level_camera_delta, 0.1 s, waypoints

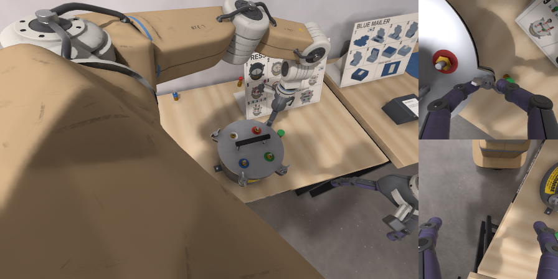R 366 456 74, 0 100 0, -57 0 82, 126, tips 0 -74 146, 0 74 147. L 240 569 420, 0 100 0, 48 0 88, 23, tips 0 20 147, 0 -20 147. Base. Head 55 60. Camera 743, 0 87 50, 100 0 0

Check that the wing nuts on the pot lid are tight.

R500499500500500500500 L501501499500509500485t500497499i500502499 B500500500 E499500
